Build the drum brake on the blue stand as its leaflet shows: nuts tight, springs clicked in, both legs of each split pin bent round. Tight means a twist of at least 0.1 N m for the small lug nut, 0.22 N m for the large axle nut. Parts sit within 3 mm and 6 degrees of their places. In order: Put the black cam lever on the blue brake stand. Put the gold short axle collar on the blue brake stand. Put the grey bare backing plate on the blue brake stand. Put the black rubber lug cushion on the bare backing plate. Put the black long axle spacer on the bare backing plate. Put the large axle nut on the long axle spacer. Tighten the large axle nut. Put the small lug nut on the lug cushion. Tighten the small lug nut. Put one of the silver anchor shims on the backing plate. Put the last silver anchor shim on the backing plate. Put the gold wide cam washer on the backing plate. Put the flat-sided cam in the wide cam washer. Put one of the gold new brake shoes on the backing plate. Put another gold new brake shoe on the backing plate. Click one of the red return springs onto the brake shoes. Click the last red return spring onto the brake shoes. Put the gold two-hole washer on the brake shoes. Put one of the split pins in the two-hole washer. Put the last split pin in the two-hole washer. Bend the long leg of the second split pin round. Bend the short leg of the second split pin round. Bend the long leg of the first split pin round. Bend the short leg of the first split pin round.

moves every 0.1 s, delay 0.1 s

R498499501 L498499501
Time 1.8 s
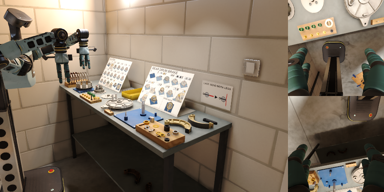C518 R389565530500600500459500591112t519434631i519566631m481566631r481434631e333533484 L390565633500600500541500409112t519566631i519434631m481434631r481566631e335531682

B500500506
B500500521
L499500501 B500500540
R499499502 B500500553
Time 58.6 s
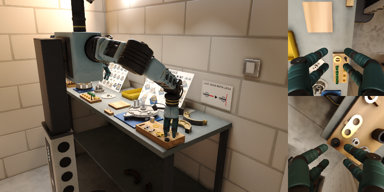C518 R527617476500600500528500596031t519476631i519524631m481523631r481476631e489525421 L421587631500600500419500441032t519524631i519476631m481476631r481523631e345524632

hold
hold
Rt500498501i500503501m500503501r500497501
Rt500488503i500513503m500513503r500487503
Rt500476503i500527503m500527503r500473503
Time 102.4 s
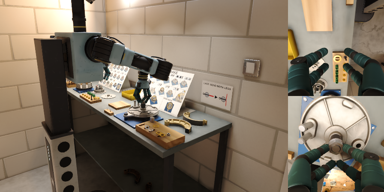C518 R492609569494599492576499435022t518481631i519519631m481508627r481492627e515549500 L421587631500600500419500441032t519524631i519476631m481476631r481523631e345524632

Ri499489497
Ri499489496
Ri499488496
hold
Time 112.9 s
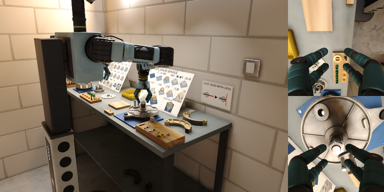C518 R493610576496600507408500462037t518474631i519527631m481526631r481473631e519534502 L421587631500600500419500441032t519524631i519476631m481476631r481523631e345524632

R492500491500425500500e500497501
R494500491500436500500e500497501
R497500492500453500500
R498499495500473500500
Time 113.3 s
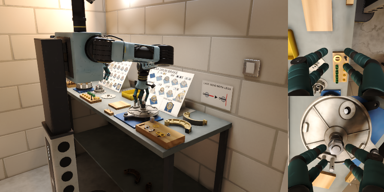C518 R490610574492600503462500407037t518474631i519527631m481526631r481473631e519533503 L421587631500600500419500441032t519524631i519476631m481476631r481523631e345524632

hold
R499499498500496500500
hold
hold
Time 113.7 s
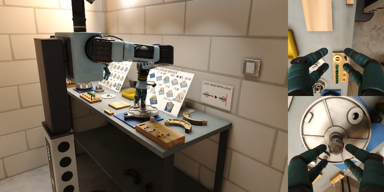C518 R490610573491600501478499402037t518474631i519527631m481526631r481473631e519532503 L421587631500600500419500441032t519524631i519476631m481476631r481523631e345524632

Rt500505500i500495500m500494500r500505500
hold
R500500499501501500500t500505500i500495500m500494500r500505500
Rt500505500i500495500m500495500r500505500
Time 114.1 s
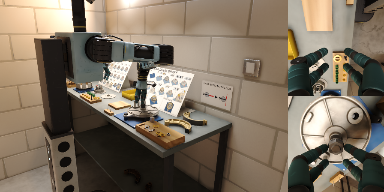C518 R490610573491600501478500402028t518478631i519522631m481521631r481478631e519533503 L421587631500600500419500441032t519524631i519476631m481476631r481523631e345524632

R500500499500503500500t500502500i500496499m500496499r500504499
R500499499500507500500t500505498i500491497m500491497r500508497
R501499501500518500500t500506498i500490497m500490497r500509497
R502499503500532500500t500507498i500490497r500508498
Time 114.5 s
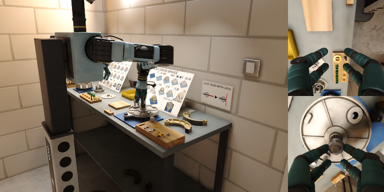C518 R490610574491600502471500404023t518481631i519520631m481513629r481485629e519533503 L421587631500600500419500441032t519524631i519476631m481476631r481523631e345524632

R504499505500549500500
R506499506500564500500i500490497e500502499
R508500506500574500500e500501500
R510500505500578499500t501505499i500491498r500499501
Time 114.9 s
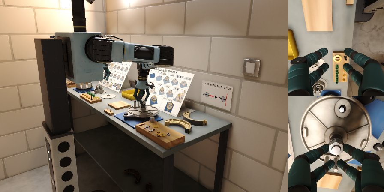C518 R492610576495600507415499447023t518481631i519520631m481509628r481490628e519534502 L421587631500600500419500441032t519524631i519476631m481476631r481523631e345524632

R511500502500580499500m500501500
R511499500500580499500t500504499i500492498m500502501r500498501
R511500497500580500500t500503499i500493498m500503501r500497501
R511500495500580500500i500495498m500504501r500496500e499505500
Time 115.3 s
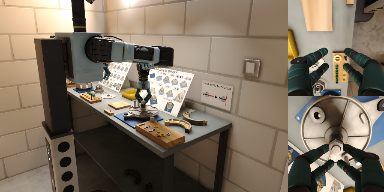C518 R496610576502600508405500531023t518481631i519520631m481511629r481487629e518535502 L421587631500600500419500441032t519524631i519476631m481476631r481523631e345524632

R510500492500580500500t500502499i500496499m500504501r500496501e499504500
R508500490500581499500i500495499m500502501e499504500
R506500489500581499500t500505499i500491498m500498500r500502500e499507499
R504500488500580499500t500506498i500490497m500495498r500505498e499508499
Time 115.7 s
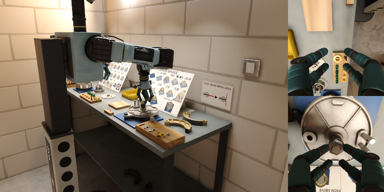C518 R499610574507600503454500589023t518480631i519520631m481513630r481485630e518537502 L421587631500600500419500441032t519524631i519476631m481476631r481523631e345524632

R502500487500580500500t500507498i500490497e499509498
R499500487500580500500e498510499
R496500488500580500500m500499500r500501500e498511498
R494500489500580499500i500491497e498511497
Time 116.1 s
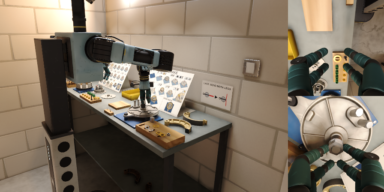C518 R498610570507600496548501588023t518481631i519519631m481509628r481489628e518540501 L421587631500600500419500441032t519524631i519476631m481476631r481523631e345524632

R492500490500580499500t500506499i500491498m500501501e497513499
R490500492500581499500i500492498r500499501e497513498
R489500494500581500500t500505499i500493498m500502501e497514497
R489500497500581500500t501504499i500494499m500503501r500497501e497513496
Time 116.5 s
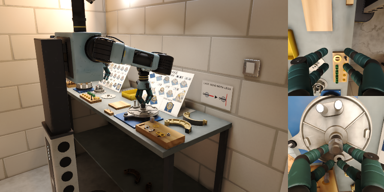C518 R496610568502600492596500529023t518481631i519520631m481510629r481488629e517544500 L421587631500600500419500441032t519524631i519476631m481476631r481523631e345524632

R489500499500580500500t501503499i500495499m500504501r500497501e496514497
R489500502500578500500i500496499m500504501r500496501e496513498
R491500503500569500500t500503499i500497499r500496501
R493500503500557500500
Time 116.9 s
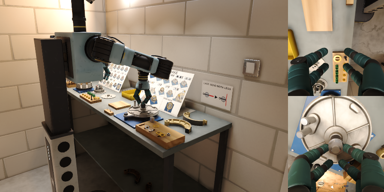C518 R492610568495600493585500447024t519480631i519520631m481514630r481485630e516548499 L421587631500600500419500441032t519524631i519476631m481476631r481523631e345524632

R495500502500537500500t500504499i500495499m500499500r500501500
Rt500505499i500493498m500497499r500503499
R499500499t500506499i500492498r500504499
R500500498500502500500
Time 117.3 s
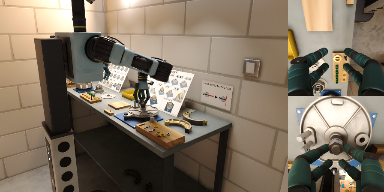C518 R491610569493600495564500423023t518481631i519520631m481512629r481487630e515550499 L421587631500600500419500441032t519524631i519476631m481476631r481523631e345524632

R500500498t500504499i500493498r500501500
Rt500503499i500495499m500502501r500498501
R500500498500499500500t500502499i500497499m500501500r500499500
R500500498500497500500t500501500i500501500m500500499r500500499
R501500497500489500500t500498500i500502500m500502500r500498500
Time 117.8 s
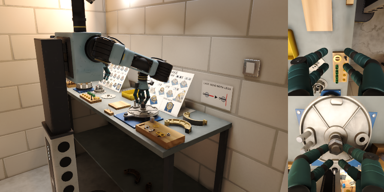C518 R491610569493600494565500424025t518480631i519521631m481512629r481487629e515550498 L421587631500600500419500441032t519524631i519476631m481476631r481523631e345524632

R502500496500477500500t500496500i500504500m500504500r500496500
R505500495500460500500t500492500i500508500m500511501r500490501
R507500495500443500500t500494499i500505499m500511501r500490501e503488504
R509499496500431500500t500497499m500509501r500492501e504485505
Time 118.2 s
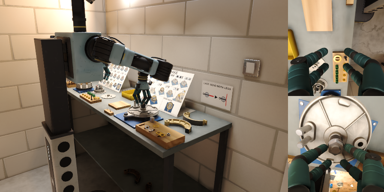C518 R492611568495600492587500451037t518473631i519526631m481520630r481479630e516548499 L421587631500600500419500441032t519524631i519476631m481476631r481523631e345524632

R511499497500424500500m500506501r500495501e504485504
R512499499500421500500t500501500e504485503
R511499501500420500500i500500501
R510499503500420500500r500499500
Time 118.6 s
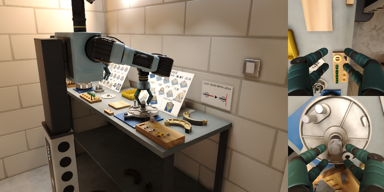C518 R497611568504600492590500543037t518473631i519527631m481526631r481474631e517543500 L421587631500600500419500441032t519524631i519476631m481476631r481523631e345524632

R509499506500420500500r500499500
R507499508500420501500e502488503
R505500509500420500500e502488503
R503499510500420500500e502488503
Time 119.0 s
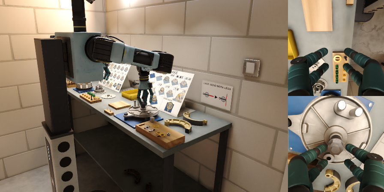C518 R499611571508600497535500594037t518474631i519527632m481526631r481474631e518540501 L421587631500600500419500441032t519524631i519476631m481476631r481523631e345524632

R500499510500420500500e501490504
R498499510500420500500e501491503
R495499509500420500500e501492502
R493500508501420500500e501493501
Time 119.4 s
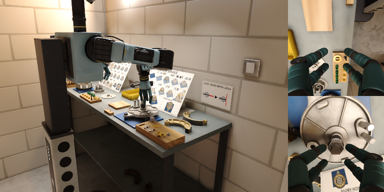C518 R499611574507600504450500587037t518474631i519527632m481526631r481474631e518537502 L421587631500600500419500441032t519524631i519476631m481476631r481523631e345524632

R491499506500420500500e501492501
R489499504500420501500
R488499502500420500500
R488499500500420501500
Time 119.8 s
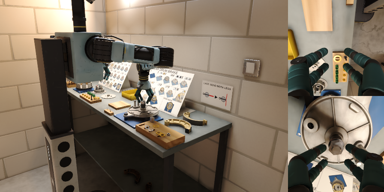C518 R495610577500600508400500506037t518474631i519527632m481526631r481474631e518535502 L421587631500600500419500441032t519524631i519476631m481476631r481523631e345524632

R488499497501420500500e500496502
R489500495501420500500e500495502
R490500492501420500500
R492500491500426500500
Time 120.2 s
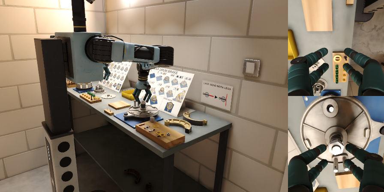C518 R491611575494600506431500427037t518474631i519527632m481526631r481474631e519533503 L421587631500600500419500441032t519524631i519476631m481476631r481523631e345524632

R494499491500436500500
R497499493500454501500
R498499495500473501500
hold
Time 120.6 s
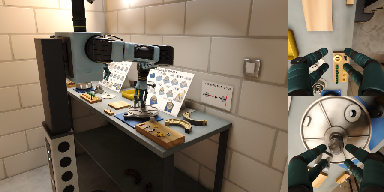C518 R490610574491600502472500404037t518474631i519527632m481526631r481474631e518533503 L421587631500600500419500441032t519524631i519476631m481476631r481523631e345524632

hold
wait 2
Rt500504500i500494499m500496500r500505500
hold
Rt500504500i500494499m500496500r500505500
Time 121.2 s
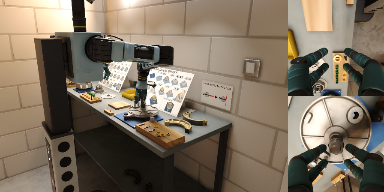C518 R490610573491600502476499403031t518476631i519523631m481524631r481477631e518533503 L421587631500600500419500441032t519524631i519476631m481476631r481523631e345524632

R500500499500501500500t500504500i500495500m500496500r500505500
R500500499500503500500t500504500m500496500r500504500
R500500500500507500500t501500500i500499500m500499500r500501500
R501499501500518499500t500502499i500494498m500495498r500505498
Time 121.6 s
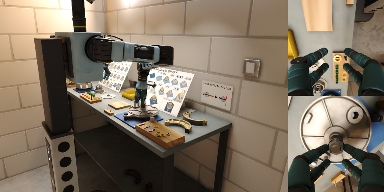C518 R490610573491600502474499403025t518480631i519521631m481520631r481481631e518533503 L421587631500600500419500441032t519524631i519476631m481476631r481523631e345524632

R502500503500531499500t500504498i500490497m500492497r500508497e500498501
R504500505500549499500i500491497
R506500506500564500500t500505499i500490497m500494499r500506498
R508499506501573500500
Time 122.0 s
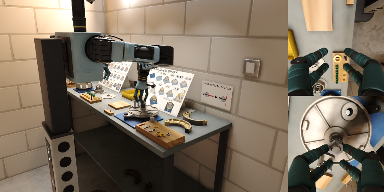C518 R491611575493600505434499425023t518480630i519520631m481513628r481488628e518533503 L421587631500600500419500441032t519524631i519476631m481476631r481523631e345524632

R510499505501578500500r500502500e500502499
R511500503500579500500
R511500500500580500500
R511500498500580500500
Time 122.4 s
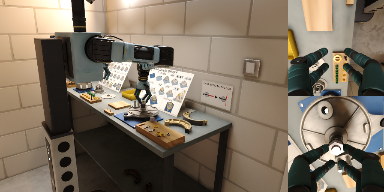C518 R494611577499600508401499490023t518481630i519520631m481511628r481490628e518535502 L421587631500600500419500441032t519524631i519476631m481476631r481523631e345524632

R511500495500580499500e499505501
R510500493500580499500e499504501
R508500491500580499500e499505500
R506500490500580500500e499507499
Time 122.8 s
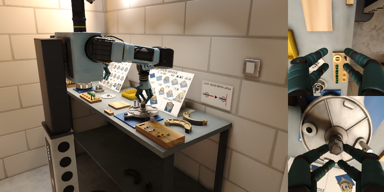C518 R498611575507600505436500577023t518480630i519519631m481511628r481490628e518536502 L421587631500600500419500441032t519524631i519476631m481476631r481523631e345524632

R504500488500580500500e499508499
R502500487500580500500e499509498
R499500487500580499500e498510499
R496500488500580499500e498511498
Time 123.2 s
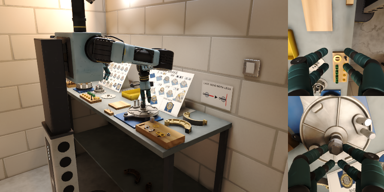C518 R499611572508600499508500600023t518480631i519519631m481511628r481490628e518539501 L421587631500600500419500441032t519524631i519476631m481476631r481523631e345524632

R494500489500580499500e498511498
R492500490500580500500e498511497
R491500492500580500500
R489500494500580500500
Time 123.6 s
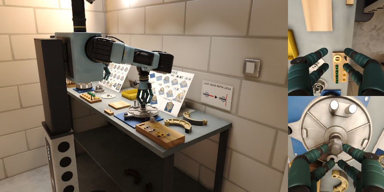C518 R497611569505600493581500558023t518480631i519519631m481511628r481490628e517542501 L421587631500600500419500441032t519524631i519476631m481476631r481523631e345524632

R488500497500580500500
R488500499500580500500e496514498
R489500502500578500500e496513498
R490500503500569500500e497510498
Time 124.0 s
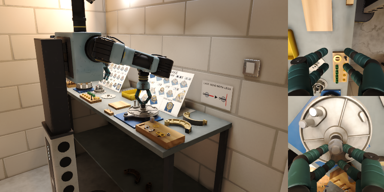C518 R493611568496600492593501464023t518480631i519519631m481511628r481490628e516547499 L421587631500600500419500441032t519524631i519476631m481476631r481523631e345524632

R493500503500556500500
R495500502500536500500
R497500501500519500500
hold
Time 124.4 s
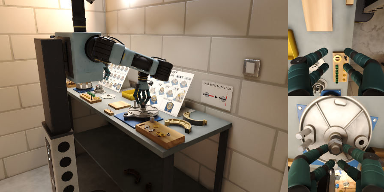C518 R491611569493600494566500425023t518480631i519519631m481511628r481490628e516549499 L421587631500600500419500441032t519524631i519476631m481476631r481523631e345524632

hold
hold
hold
R500500499500498500500t500503499i499495499
R500500498500494500500t500499500i500499500
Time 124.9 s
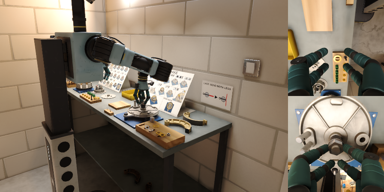C518 R491611569493600495564500423023t518480630i519519631m481511628r481490628e515549499 L421587631500600500419500441032t519524631i519476631m481476631r481523631e345524632

R502500497500483500500t500498500i500502500m500502500r500498500
R503500496500469500500t500496500i500504500m500505500r500495500
R506500495500451500500t500493500i500507499m500511501r500488501
R508499495500436500500t500496500i500506500m500512502r500488502e503488504
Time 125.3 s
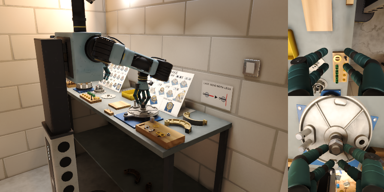C518 R492611569494600493578500438029t518477631i519523631m481514628r481487628e516548499 L421587631500600500419500441032t519524631i519476631m481476631r481523631e345524632

R511499495500426500500i500503500m500510502r500489502e504485504
R512499497500422500500m500507502e504484504
R511499500500421500500m500504501r500496501e503487504
R511499502500420500500e503487504
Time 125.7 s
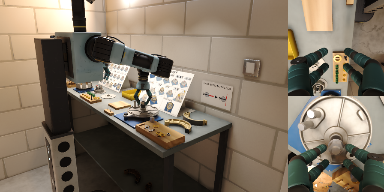C518 R496611568502600491597500522037t518474631i519527631m481525631r481475630e517544500 L421587631500600500419500441032t519524631i519476631m481476631r481523631e345524632

R509499505500420500500e502488505
R508500507500420500500r500499500e502489503
R506499509500420500500e502488503
R504499510500420500500e502488502
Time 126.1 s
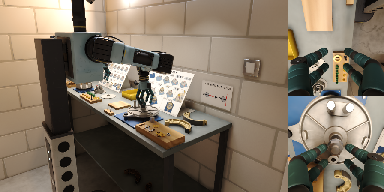C518 R499611570508600496545500589037t518474631i519527631m481526631r481474631e518540501 L421587631500600500419500441032t519524631i519476631m481476631r481523631e345524632

R501499510500419500500e502488502
R499500510500419500500
R496500509500419500500
R494499509500420500500
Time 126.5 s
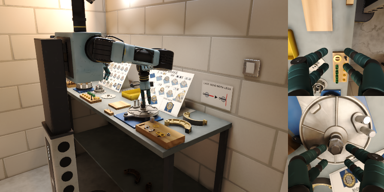C518 R499611574508600503459500591037t518474631i519527631m481526631r481474631e518537502 L421587631500600500419500441032t519524631i519476631m481476631r481523631e345524632

R492499507500420500500e501492501
R490499506500420500500e501492501
R489499503500420500500e501492501
R488499500500420501500e500496502
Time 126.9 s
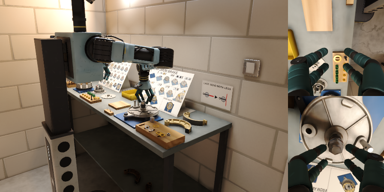C518 R496611577502600508404500527037t518474631i519527631m481526631r481474631e518535503 L421587631500600500419500441032t519524631i519476631m481476631r481523631e345524632

R488499498500420501500e500497501
R488500495501420501500e500497501
R489500493501419500500e500497501
R491500491501421500500e500497501
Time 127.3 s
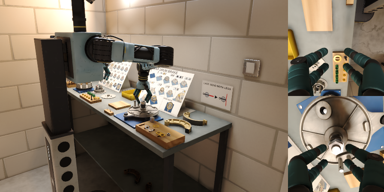C518 R492611576495600507412499453037t518474631i519527631m481526631r481474631e518533503 L421587631500600500419500441032t519524631i519476631m481476631r481523631e345524632

R493499491501430500500e500498501
R495499491500444500500e500497501
R498499494500463500500
R499499496
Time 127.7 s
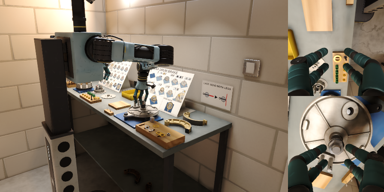C518 R490611574492600503467500406037t518474631i519527631m481526631r481474631e518533503 L421587631500600500419500441032t519524631i519476631m481476631r481523631e345524632

hold
hold
hold
hold
